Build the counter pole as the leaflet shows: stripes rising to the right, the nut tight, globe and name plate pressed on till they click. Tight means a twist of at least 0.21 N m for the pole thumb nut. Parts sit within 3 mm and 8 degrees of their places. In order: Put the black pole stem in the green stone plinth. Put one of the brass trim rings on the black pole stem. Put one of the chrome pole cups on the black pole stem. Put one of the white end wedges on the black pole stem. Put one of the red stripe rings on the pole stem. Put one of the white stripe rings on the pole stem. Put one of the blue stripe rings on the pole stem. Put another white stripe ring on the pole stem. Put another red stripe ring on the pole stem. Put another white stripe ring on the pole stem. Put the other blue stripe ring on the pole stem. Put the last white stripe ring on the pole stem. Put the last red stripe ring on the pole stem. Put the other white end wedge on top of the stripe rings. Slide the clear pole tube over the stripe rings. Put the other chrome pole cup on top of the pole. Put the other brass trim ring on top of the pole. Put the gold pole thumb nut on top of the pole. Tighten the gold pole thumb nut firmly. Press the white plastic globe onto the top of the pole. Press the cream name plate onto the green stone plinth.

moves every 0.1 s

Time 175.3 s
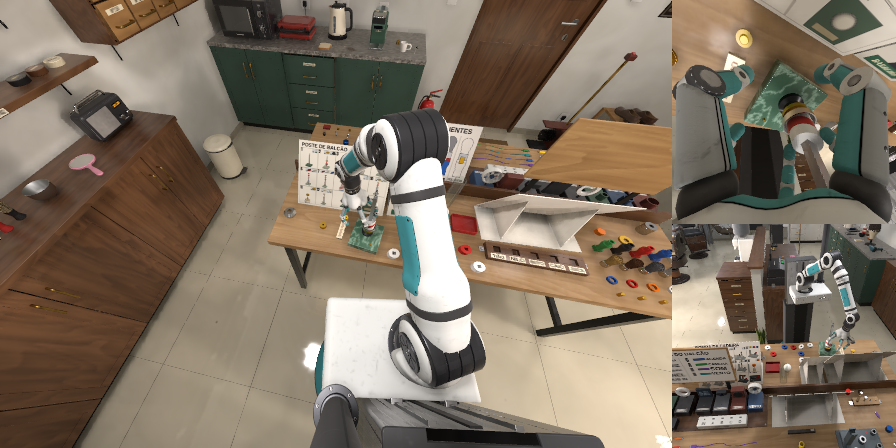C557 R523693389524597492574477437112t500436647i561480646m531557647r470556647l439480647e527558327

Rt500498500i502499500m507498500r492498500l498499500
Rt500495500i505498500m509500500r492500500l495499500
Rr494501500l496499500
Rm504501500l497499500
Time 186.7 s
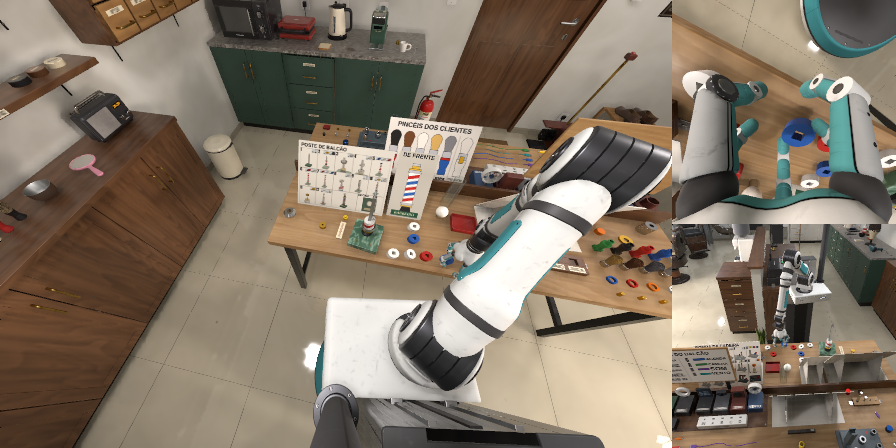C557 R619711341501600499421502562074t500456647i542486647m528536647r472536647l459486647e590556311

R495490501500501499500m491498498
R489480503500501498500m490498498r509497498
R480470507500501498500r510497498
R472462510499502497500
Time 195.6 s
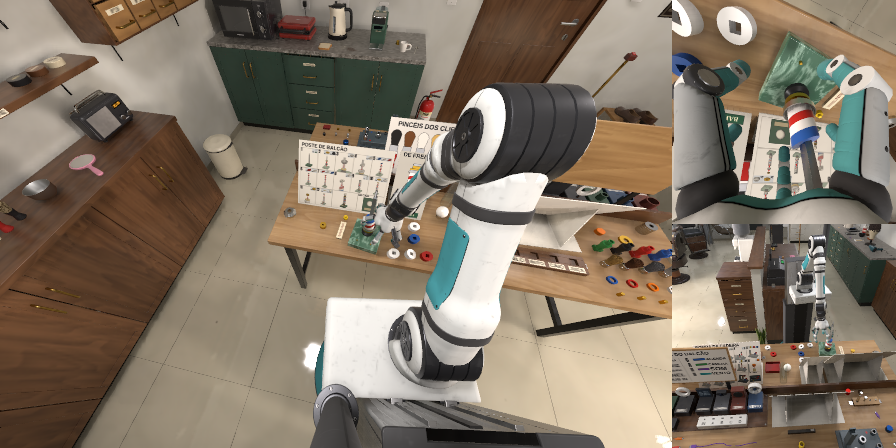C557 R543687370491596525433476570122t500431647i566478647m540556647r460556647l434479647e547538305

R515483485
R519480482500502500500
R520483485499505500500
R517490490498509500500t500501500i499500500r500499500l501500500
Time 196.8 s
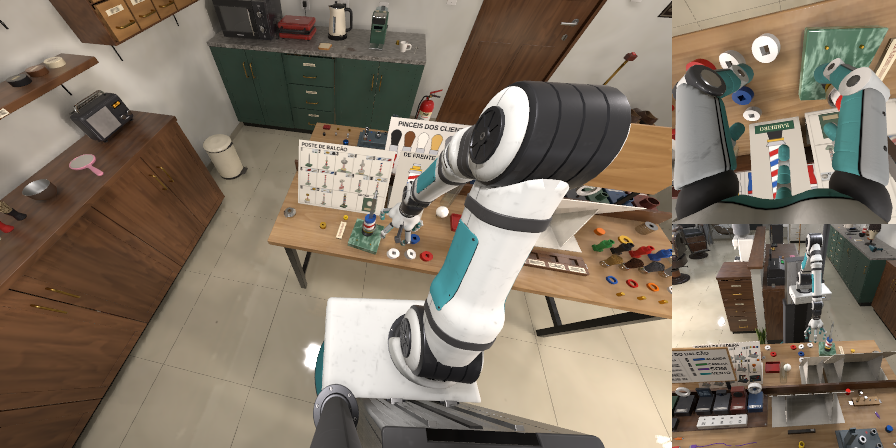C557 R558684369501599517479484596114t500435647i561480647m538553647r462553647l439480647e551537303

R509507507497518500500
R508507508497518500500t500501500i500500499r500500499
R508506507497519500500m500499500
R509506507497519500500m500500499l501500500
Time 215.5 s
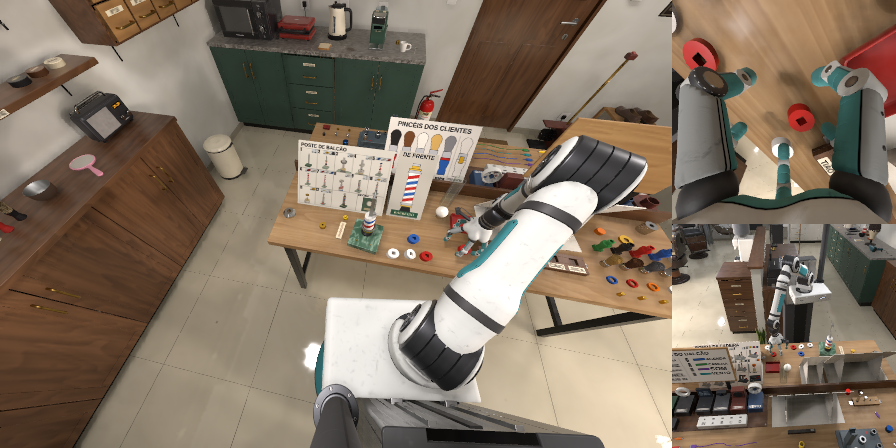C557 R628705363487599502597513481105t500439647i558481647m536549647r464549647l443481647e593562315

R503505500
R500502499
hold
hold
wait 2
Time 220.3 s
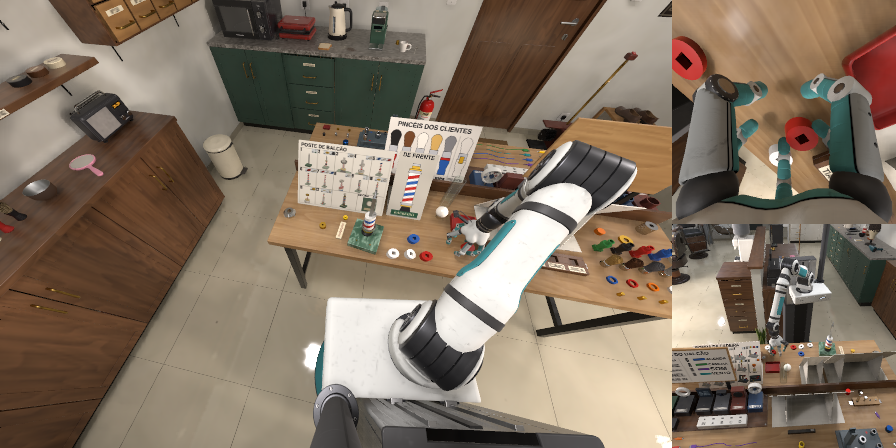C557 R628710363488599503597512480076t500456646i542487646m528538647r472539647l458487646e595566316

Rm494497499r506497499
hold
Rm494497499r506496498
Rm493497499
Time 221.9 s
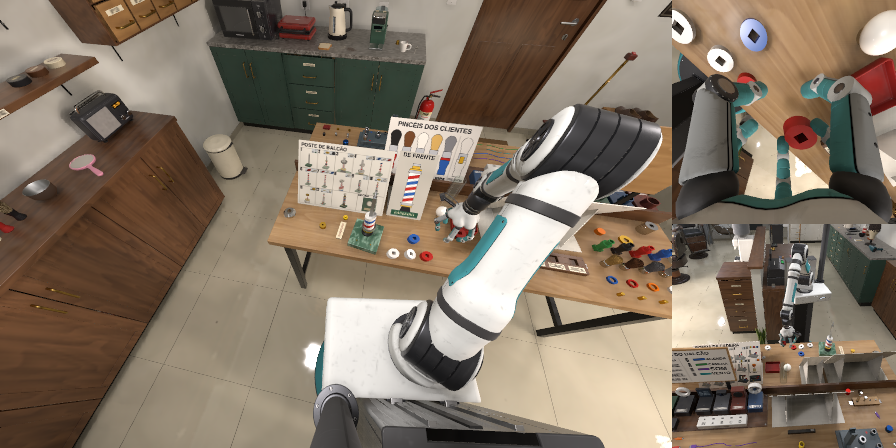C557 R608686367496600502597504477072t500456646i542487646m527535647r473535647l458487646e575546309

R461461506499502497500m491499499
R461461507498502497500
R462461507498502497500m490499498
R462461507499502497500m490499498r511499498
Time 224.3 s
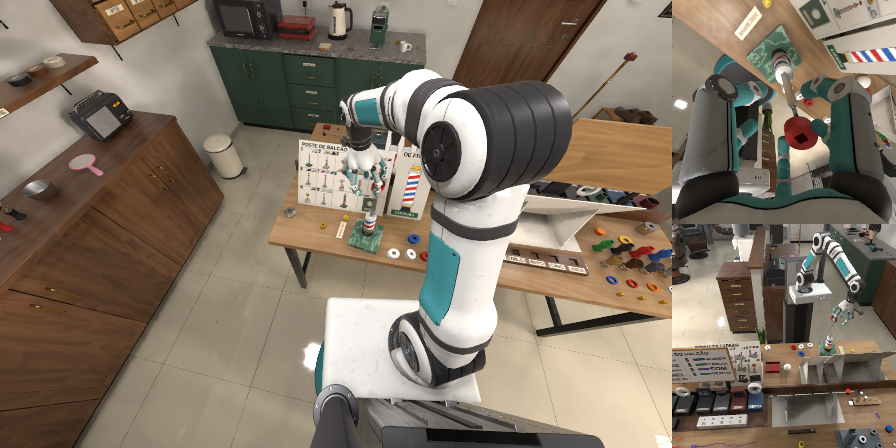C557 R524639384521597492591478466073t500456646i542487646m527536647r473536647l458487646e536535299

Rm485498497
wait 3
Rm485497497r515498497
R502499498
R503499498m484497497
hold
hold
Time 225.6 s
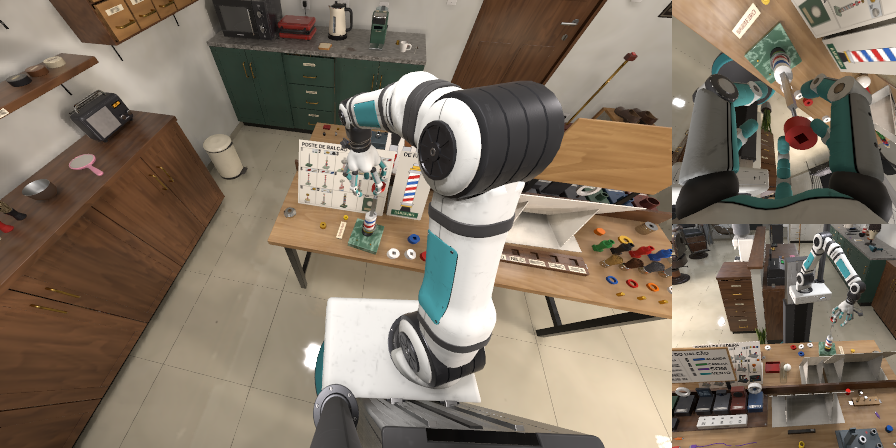C557 R524642384523597491591476467073t500456646i542487646m527536647r473536647l458487646e535536301

R500518500499499497500m483497497
R501522499499500498500
R502524499
R502526499
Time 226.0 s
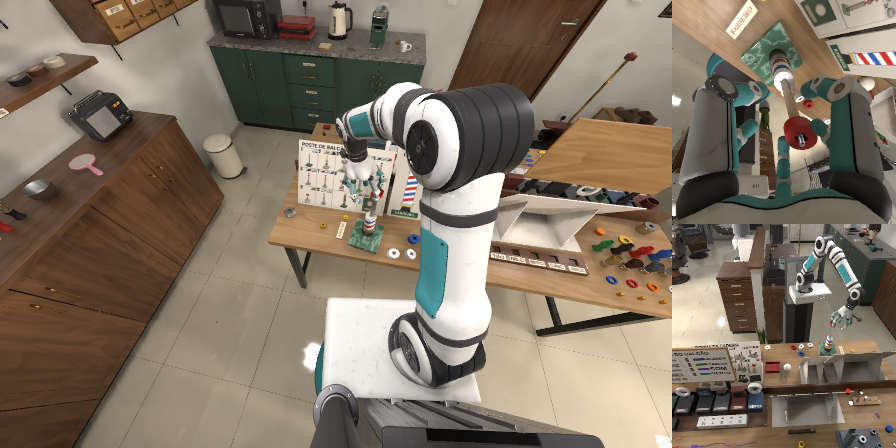C557 R525652384525596490590473467072t500456646i542487646m526536647r473536647l458487646e533539305

R501528499
R501531498m483497496r517498496
R502535498
R502537499
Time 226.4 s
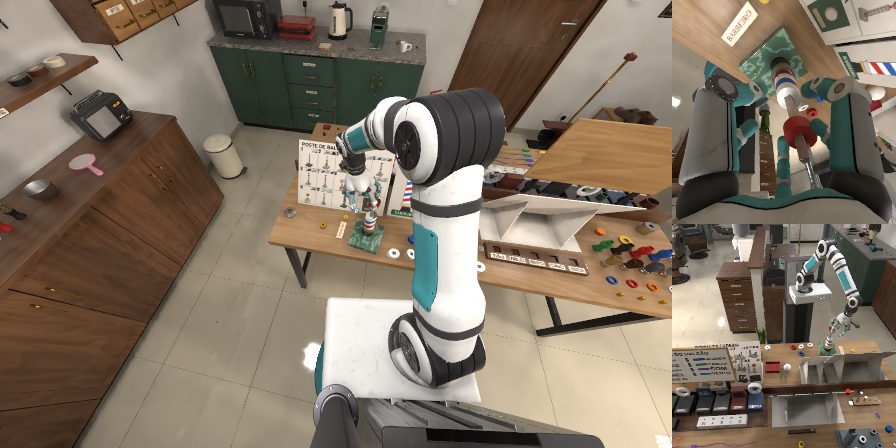C557 R525666384526596490590473467072t500456646i542487646m526535647r473535646l458487646e532543311

R502537499
R501532498m483498496r518498497
R501525498
R501516498
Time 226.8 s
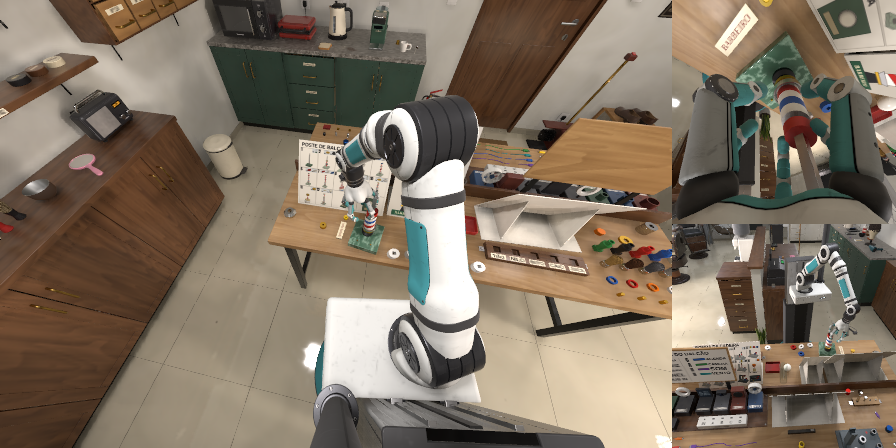C557 R525679384526596490590472467072t500456646i542487646m526535647r473535647l458487646e530548318

R501509499t500498500i502499500m484500496r517500497l498499500
R498504500t500494500i505498500m486504496r515504497l495498500
R495502501t500491500i508497500m489507497r512508497l492497500
R494501501t500489500i510497500m493510498r506511498l490497500
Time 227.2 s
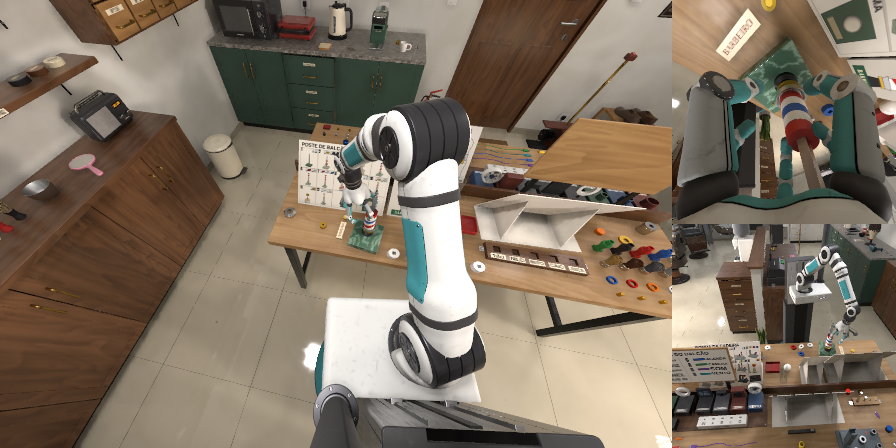C557 R523681384526596490590473467082t500449646i547485646m525542646r476541646l453485646e529550320

R495500501t500490500i511497500m497511499r503513499l489497500
R496500501t500493500m498510499r501512499
R497499501t500501500i501500500m498503500r503505500l499500500
R499499500t500499500i501499500m501503500r500505500l499499500
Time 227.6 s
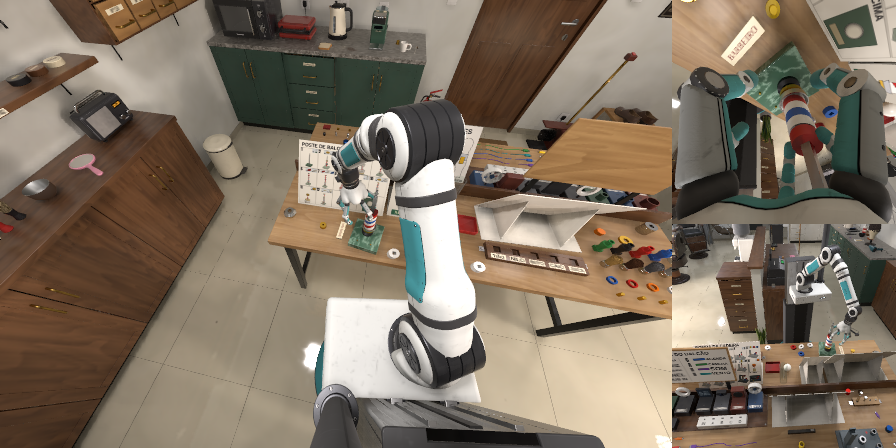C557 R521681385525596490590473467098t500443646i555483646m526551645r474551646l445483646e528551320

Rt500496500i504498500m505504500r497506500l496498500
Rt500492500i507497500m508507501r494509500l493497500
Ri506498500m508507501r493508500
Rm507502501r491503500
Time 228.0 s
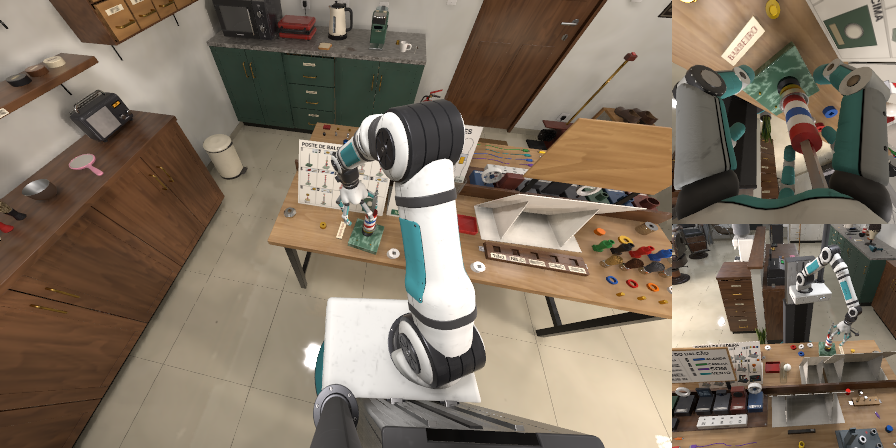C557 R521681385525596490590473467116t500436647i561480647m534557647r468559646l439480646e528551320

Rm505497500r493496500
Rm503496500r495494500
Rt500498500i502499500m502498500r497496500l498500500
Rt500495500i505499500m503502500r497501500l495499500
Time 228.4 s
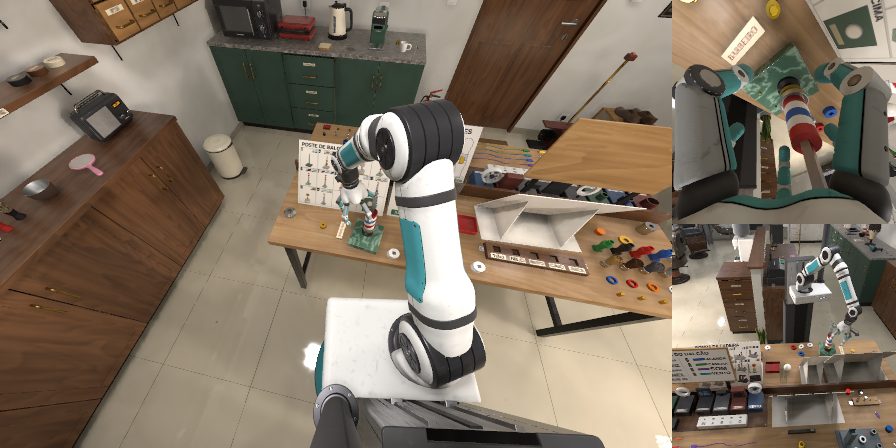C557 R521681385525596490590473467116t500434647i562480647m538554647r461554646l438480646e528551320

Rl496499500
Ri503499500
hold
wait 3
R496495501
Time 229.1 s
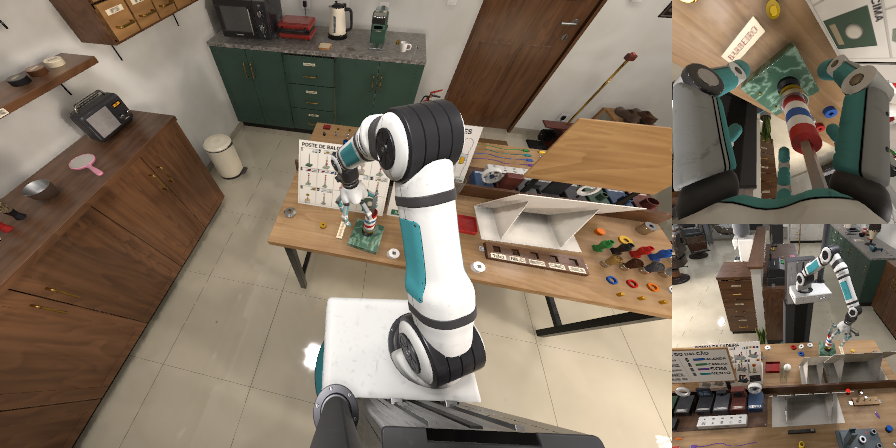C557 R521681385525596490590473467123t500430647i566479647m540556647r459556646l435479646e528551320

R490489503
R482482505
R480476506500499500500t500501500
R489470503500499501500
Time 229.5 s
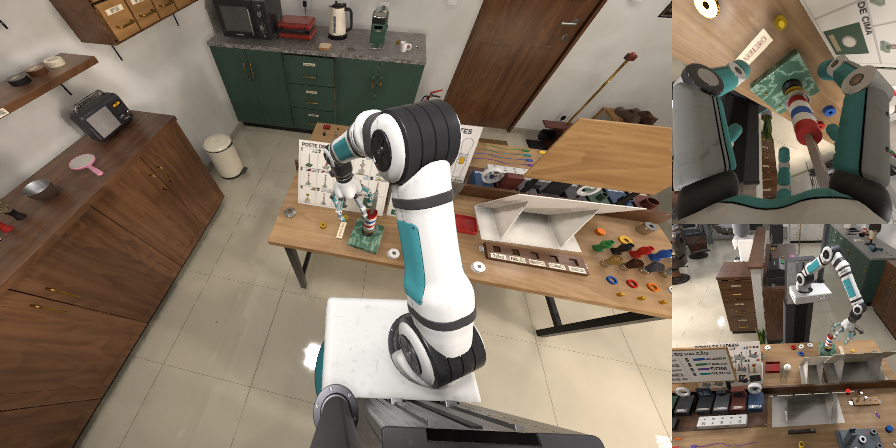C557 R514675387526596490591473467122t500431647i566479647m540556647r459556646l435479646e525550319

R503466498500498502500i499500500m500499500r500499500l501500500
R520462492500497502500
R531460488501497502500t500501500m499499500r501499500
R536459486501497502500t500504501i495502501m497496501r504495501l506502501
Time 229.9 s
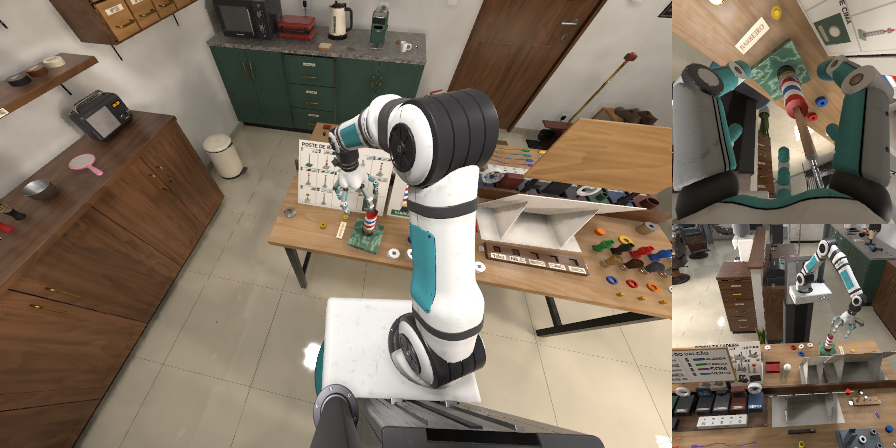C557 R520659385523597492592476471121t500431647i565479647m540555647r459556646l435479646e531541309

R537459485500496503500t500501500i498501500m499499500r501499500l501500500
R538459485500496503500t500502500i496501500m498497500r503496500l504501500
R538459484501496502500t500505500i492503500m495493500r505493500l508503500
R537462484501496502500t500499500i501500500m500500499r500500501l499500500
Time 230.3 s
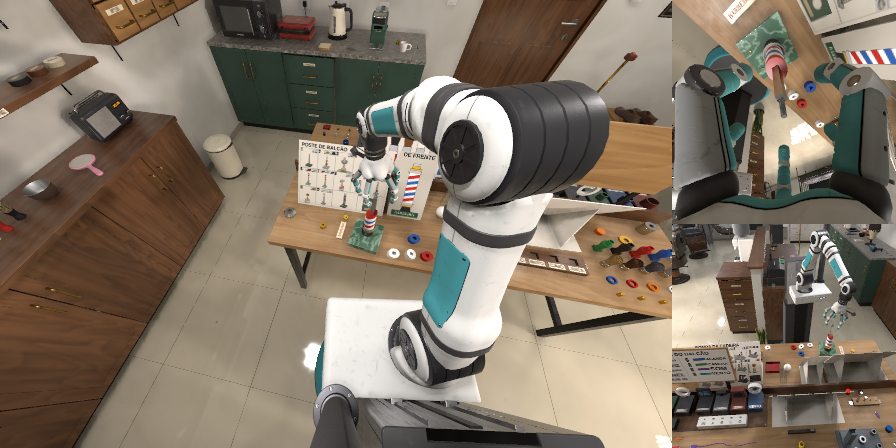C557 R536642379519598495595480476112t500435647i560480647m538552647r463551646l440480647e540533294

R537468484500496502500t500499500i502500500m501501500r499502500l498499500
R538483484500497502500t500498500l496499500
R539500484500497502500t500501500i501500500m501501500r499501500l499500500
R540517484500496502500
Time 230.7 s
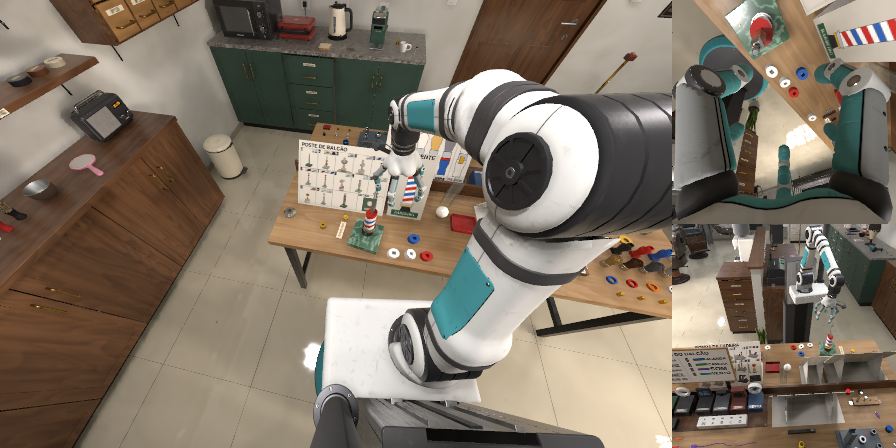C557 R551635373516599497597484481114t500434647i562480647m538552647r462553647l438480647e545529283

R541529484500496502500t500502500i499500500m499499500r500499500l501500500
R542534484500496502500
R542534484501496502500r501499500
R542534483501496502500t500503500i497501500m497497500r502497500l504501500
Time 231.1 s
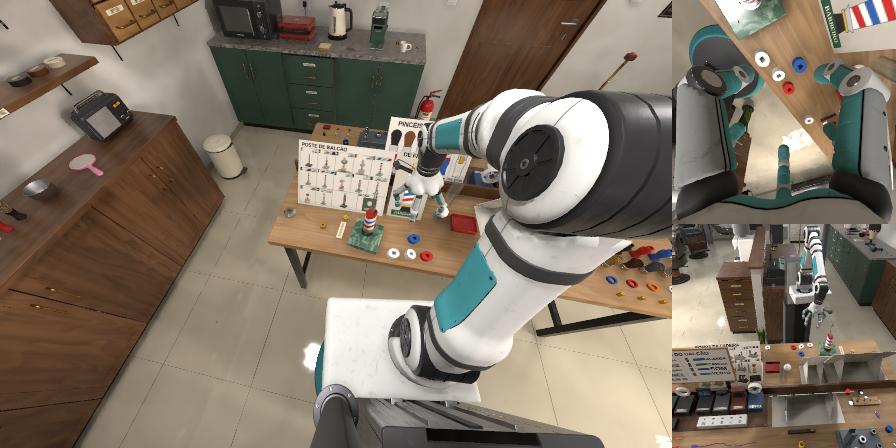C557 R569648367512599498598488487112t500436647i561480647m538552647r462552647l439480647e549529284

R542534482500496502500t500506500i491503500m494492500r505493500l509503500
R542533482500496502500t500499500i499500500m500499500r501499500l501500500
R541533482501496502500t500503500i495501500m497496500r503496500l505502500
R541533482501497502500t500498500i503499500m503503500r498503500l496499500
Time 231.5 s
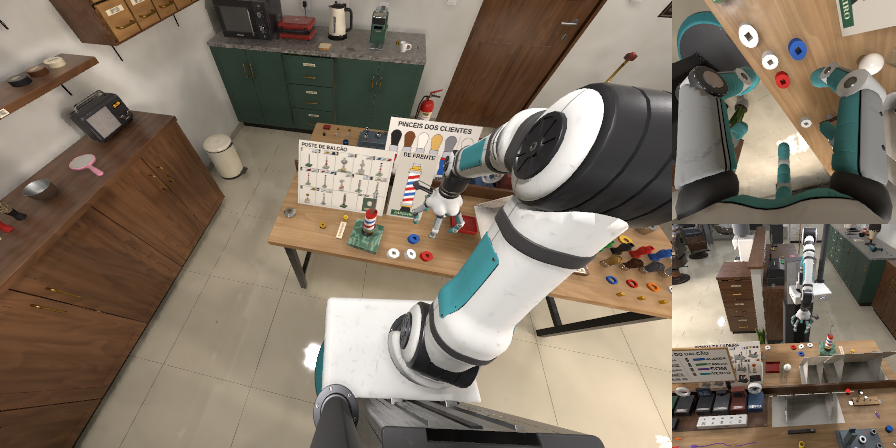C557 R586663359508600499599492493104t500438647i557482647m535548647r465548647l444481647e555532290

R541534483500497502500m502502500r499502500l498499500
R541534484500496502500t500499500m502503500l497499500
R541534484501496502500i501500500m500501500l499500500
R541534483501496502500
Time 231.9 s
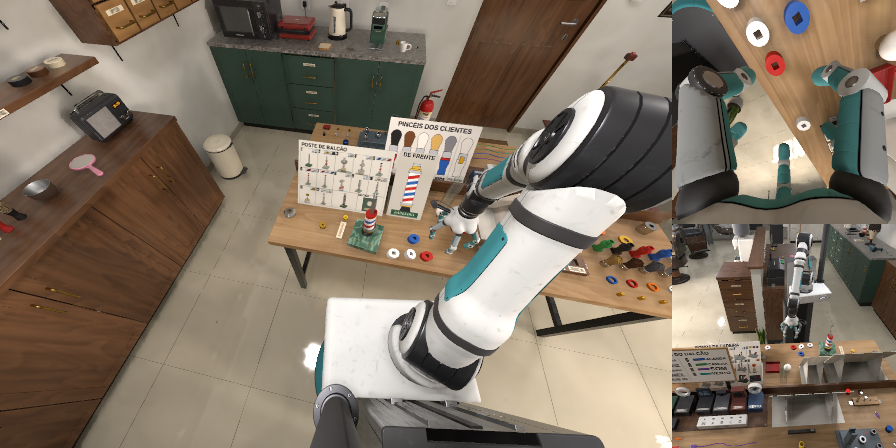C557 R603678353504600499600496498107t500438647i558481647m536550647r464550647l442481647e567537298

R541534483500496502500t500501500i499500500r500499500l501500500
R541533483500496502500t500504500i495501500m497496500r503496500l505502500
R541533483500496502500t500501500i499500500m499499500r501499500l501500500
R540533483500496501500t500502500i497501500m498497500r502497500l503501500
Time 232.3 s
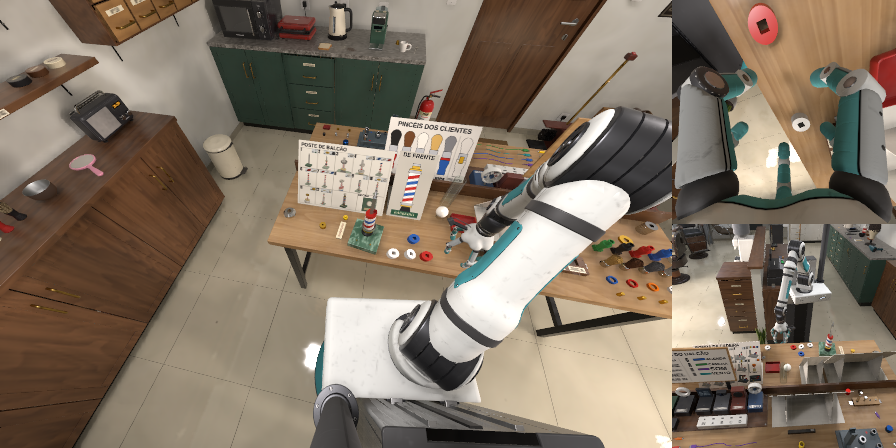C557 R621693346500600500600500504102t500440647i556482647m535548647r465548647l444482647e582546303

R537533484500497501500t500499500i501500500m501501500r499501500l498499500
R528528487501498501500
R520522492501498501500
R510513496
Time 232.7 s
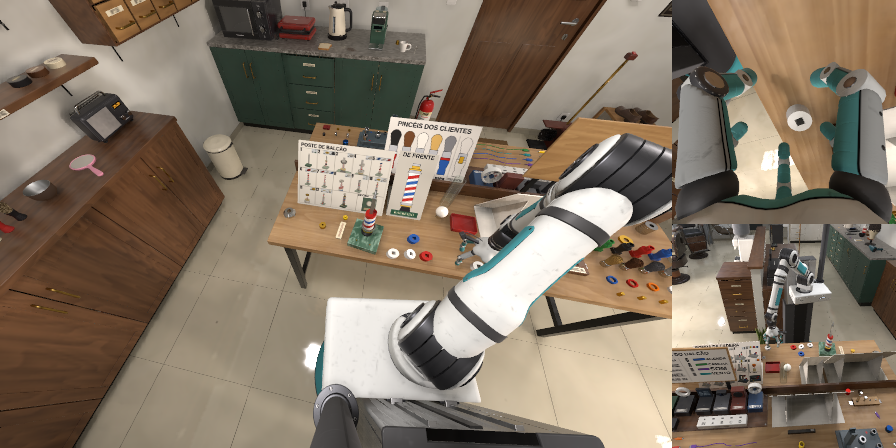C557 R633706341498600500600502508104t500440647i556482647m535548647r465548647l443481647e595556306

R503507498
hold
R499500499
hold
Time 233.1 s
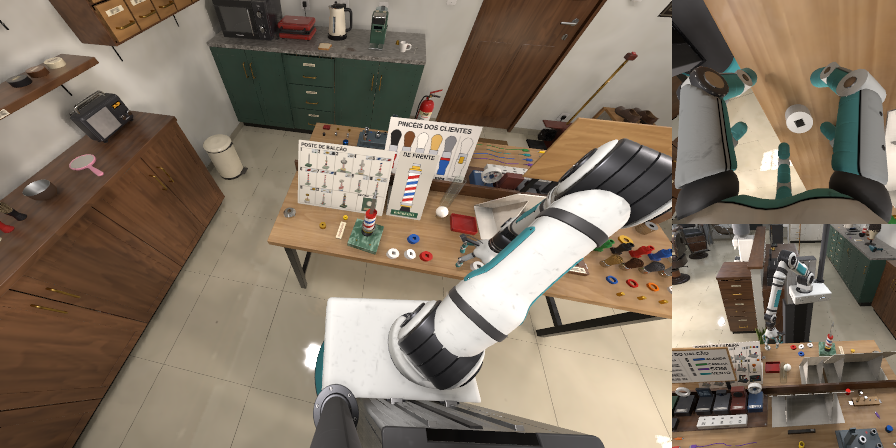C557 R635708340498600500600502509104t500440647i557482647m535548647r465548647l443481647e596558306

hold
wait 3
R498499500
hold
R498499499
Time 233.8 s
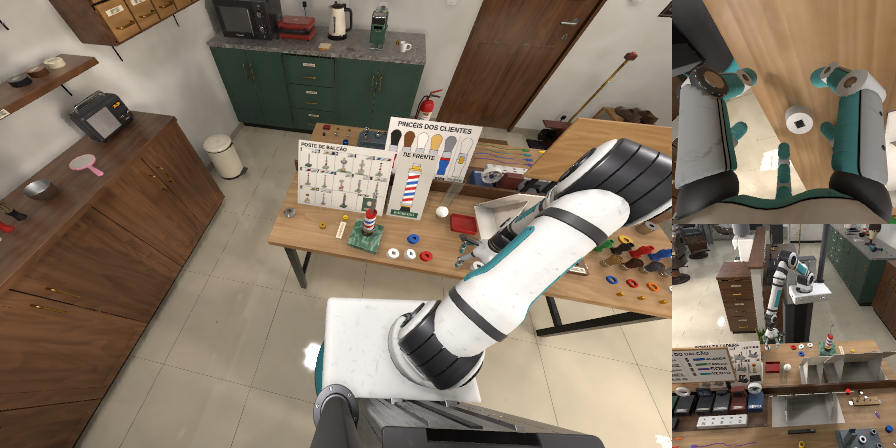C557 R634708341498600500600502509104t500440647i557482647m535548647r465548647l443481647e596558306

hold
hold
R500504499
R500509499
R500515499
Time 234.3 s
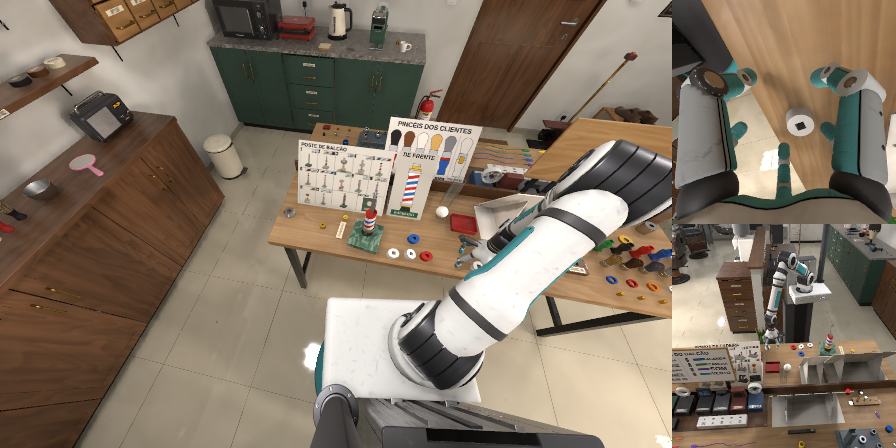C557 R634710340498600500600502509104t500440647i557482647m535548647r465548647l443481647e597559307

R500518499
R500516499500501499500
R499510499
R499504499
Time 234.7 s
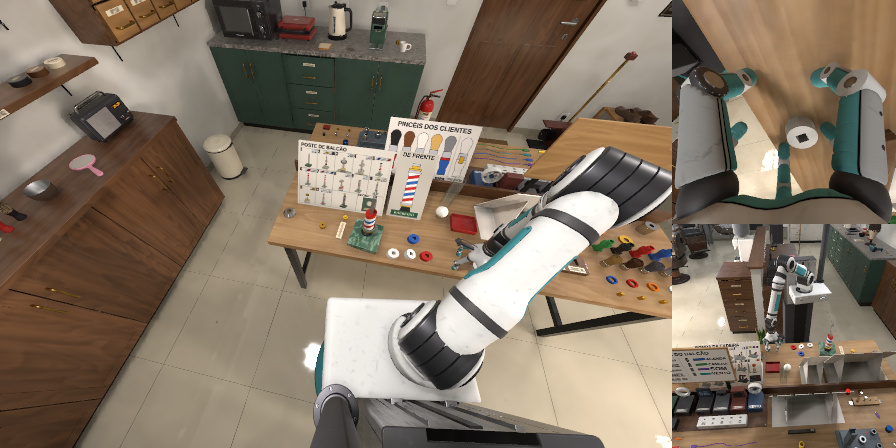C557 R634716340498600500600502508104t500440647i557482647m535548647r465548647l443481647e599563309

R499501499
hold
Rt500501500i499500500m499499500r501499500l501501500
Rt500505500i496501500m497496500r503496500l504502500
hold
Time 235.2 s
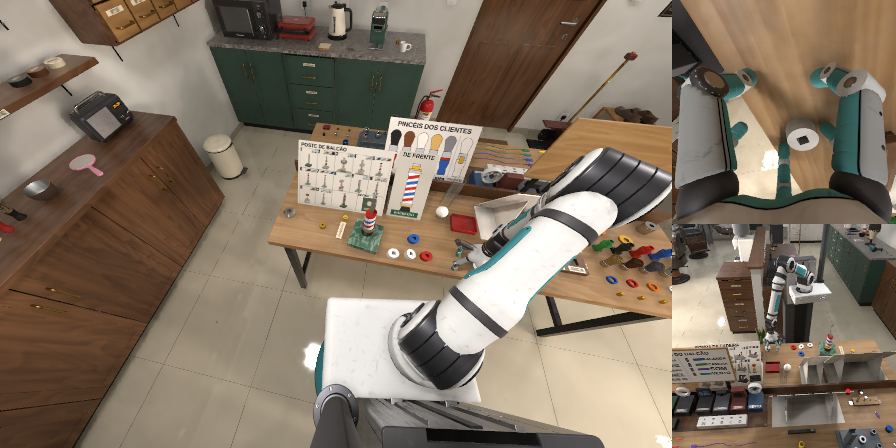C557 R634717340499600500600501508101t500441647i556482647m534548647r466547647l444482647e600564310

Rt500504500i496501500l505501500
Rt500503499i495502499m497496499r503496499l506501499
Rt500501500i499501500m499499500r501499500l501500500
Rt500503500i497501500m498497500r502497500l503501500
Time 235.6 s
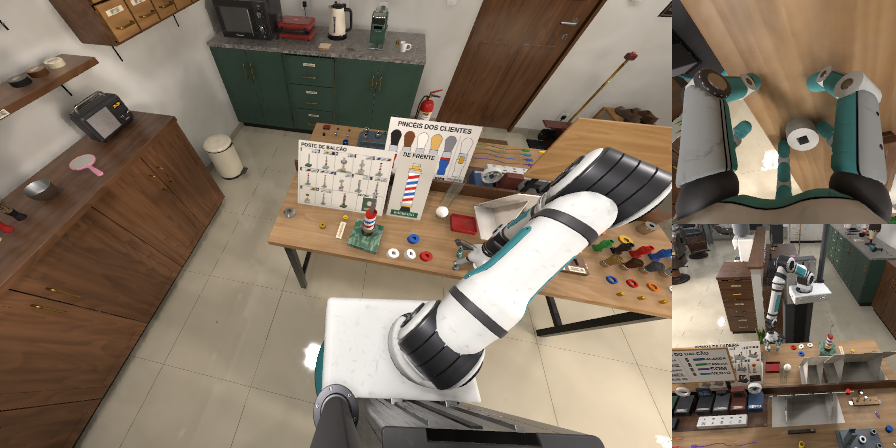C557 R634717340499600500600501508091t500446646i551484646m531543646r469543646l449483646e600564310

R500499499t500507499i492503499m495493499r505493499l508503499
R501499499t500503500i497501500m498498500r502498500l503501500
R502499500t500504500i496501500m498497500r502497500l504502500
R502499500t500504501i496501501m500501501r500501501l504501501
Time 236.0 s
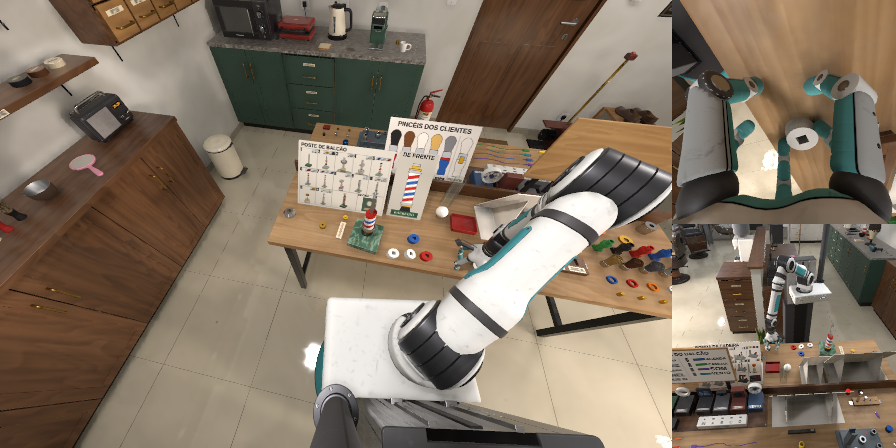C557 R635717341499600500600501508083t500450646i547485646m529540646r471540646l453485646e600564310

hold
Rt500501500i499500500m499499500r501499500l501500500
R500499499t500502499i496501499m496495499r504495499l504501499
Rt500506498i492503497m493490497r507490497l508503497
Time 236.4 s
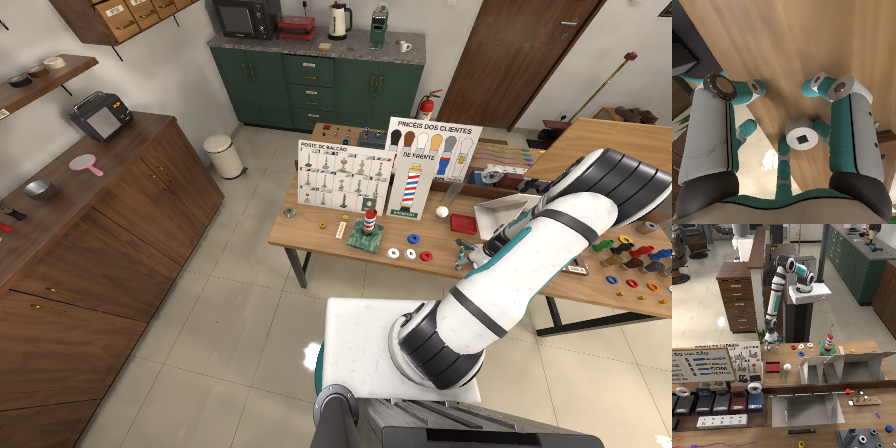C557 R635717341499600500600501508079t500454647i543486647m529539647r471539647l457486647e600564310

Rt500508498i489504497m492489497r508489497l511504497
Rl508503498
R499497499t500497501i505498502m498503501r502503501l495498502
R499494499m499505502r501505502
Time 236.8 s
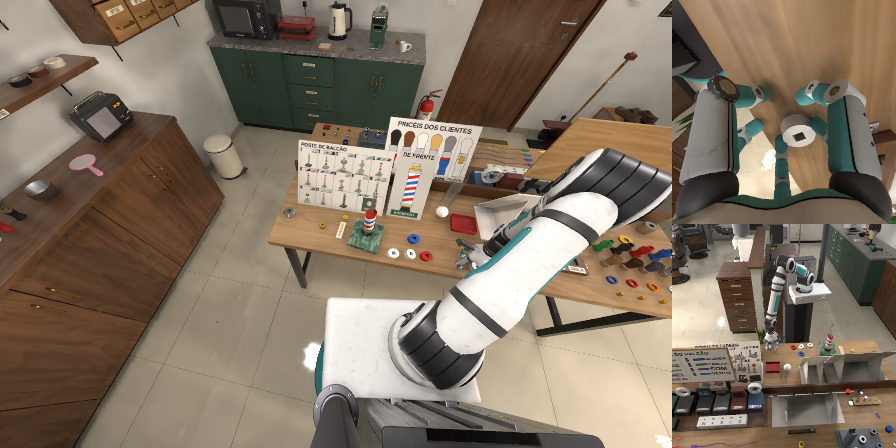C557 R635717341499600500600501508066t500460645i534489644m528531645r472531645l465489644e600564309

R499491499m498506502r502506502
R499488499m496504501r503504501
R499487499r504503500
R500488499m496501500r504501500
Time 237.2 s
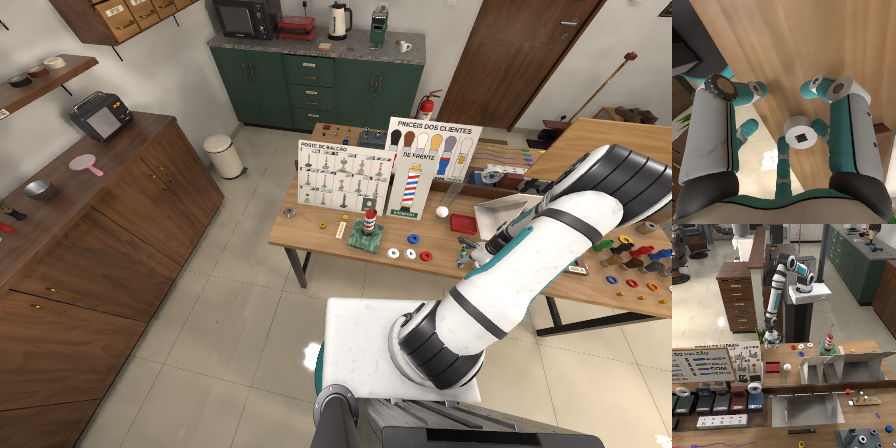C557 R635712341499600500600501508076t500456646i541486647m528538648r472538647l459486646e598561308

R499492499m496499499r505500499
Rm495499499r505499499
Rm495498499r505498499
Rm494498499r506498499
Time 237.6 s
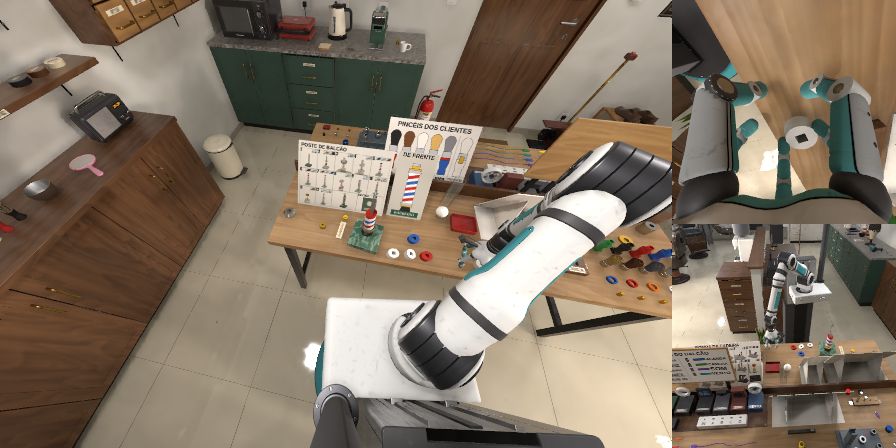C557 R635711341499600500600501508076t500456646i541486647m528538647r472538647l459486646e597560307

hold
R500499499m494497498r506497499
R499498499m493497498r507497499
R496493501m493497498r507497499
R491487503r507497499
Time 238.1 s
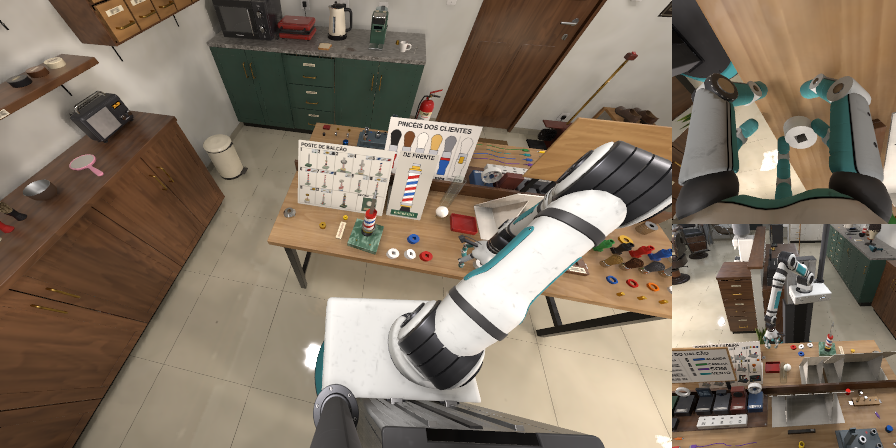C557 R635710341499600500600501508074t500456646i541486647m527536647r472537647l459486646e596559307

R482477506m493498499r508497498
R473469508
R467465511m492498499
R463464513r508498499
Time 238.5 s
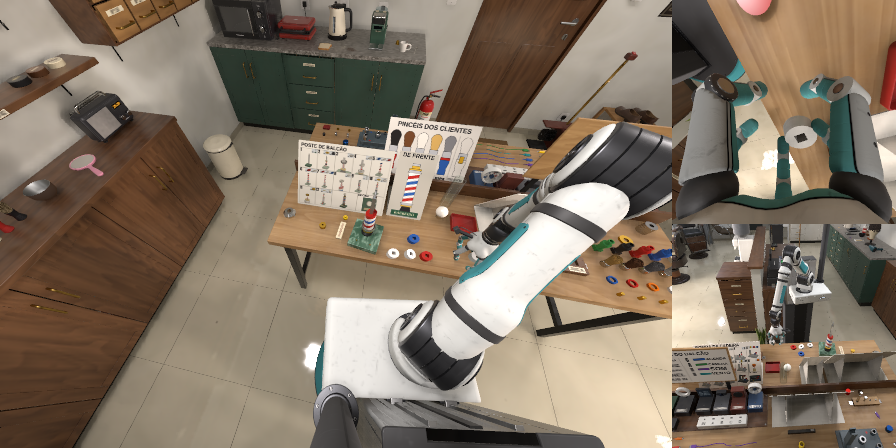C557 R625698345499600500600501508073t500456646i541486647m528536647r473535647l459486646e587550305

R462463513r509498499
R462463513m491498499
R462463513
R462464513m490497498
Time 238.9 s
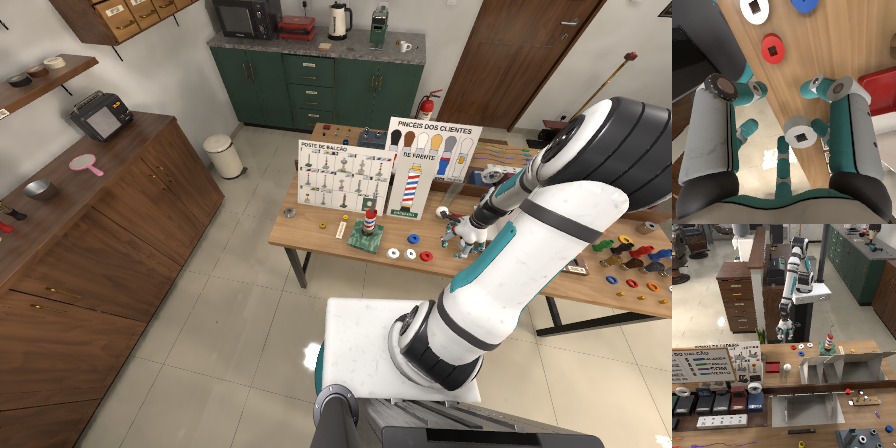C557 R608682351499600500600501508073t500456646i541486647m528536647r473535647l459486646e572540300

R463463513499501500500
R463463513499502498500r510498498
R462463513500503497500m490498498
R462463513499503496500m489498498
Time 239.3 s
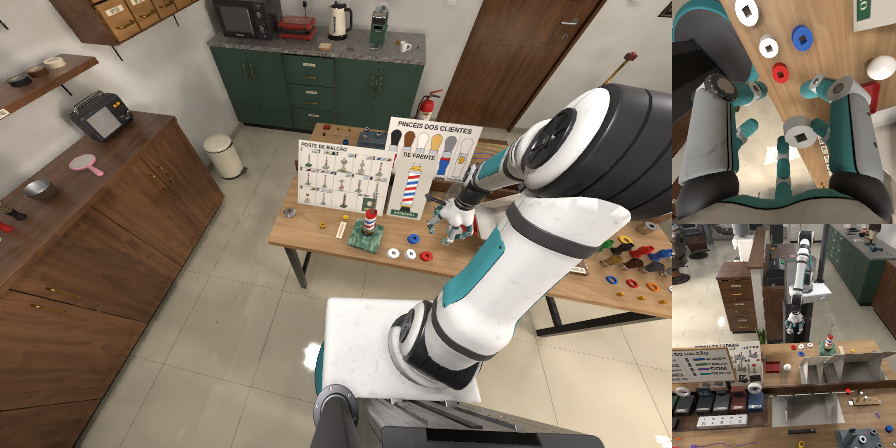C557 R592667357503600499600497505073t500456646i541486647m527535647r473535647l459486646e559533292

R462463514499504495500
R462463515499504495500r511498498
R463464514499504495500
R463464514499505495500m488498498
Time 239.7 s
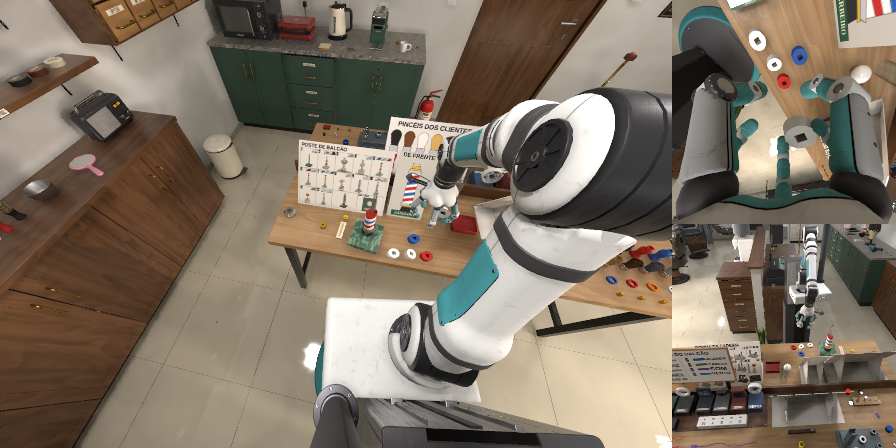C557 R576651363511599497599489500073t500456646i541486647m527535647r473535647l458486646e551529284

R463463514499505495500
R462464515499504495500
R461471515499504496500r512499498
R459480515498504496500m487498498
